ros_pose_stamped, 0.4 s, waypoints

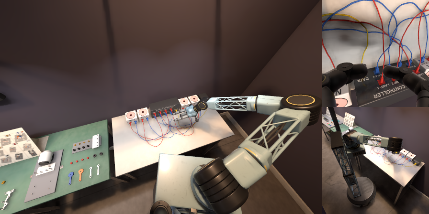R 615 42 1064, 9 41 -91, -38 85 35, 26, tips 0 -26 157, 30 125 157, 0 23 160, -30 125 157. Base. Head 6 53. Camera 14 210 1987, 60 6 -80, 10 -100 0
pose: {position: {x: 0.6152, y: 0.0420, z: 1.0635}, orientation: {x: -0.183, y: 0.959, z: 0.199, w: 0.083}}
gripper: {position: 0.0260}
thumb: {thumb_x: 0.0000, thumb_y: -0.0258, thumb_z: 0.1574}
index: {index_x: 0.0303, index_y: 0.1248, index_z: 0.1567}
middle: {middle_x: 0.0000, middle_y: 0.0235, middle_z: 0.1599}
ring: {ring_x: -0.0303, ring_y: 0.1247, ring_z: 0.1567}
base: {forward: 0.0000, left: 0.0000, turn_left: 0.000}
head: {pan: 0.098, tilt: 0.921}

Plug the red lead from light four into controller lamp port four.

pose: {position: {x: 0.5523, y: -0.0205, z: 1.1028}, orientation: {x: -0.185, y: 0.962, z: 0.157, w: 0.123}}
gripper: {position: 0.0261}
thumb: {thumb_x: 0.0000, thumb_y: -0.0258, thumb_z: 0.1573}
index: {index_x: 0.0303, index_y: 0.1248, index_z: 0.1568}
middle: {middle_x: 0.0000, middle_y: 0.0237, middle_z: 0.1599}
ring: {ring_x: -0.0303, ring_y: 0.1252, ring_z: 0.1563}
base: {forward: -0.0001, left: 0.0000, turn_left: 0.000}
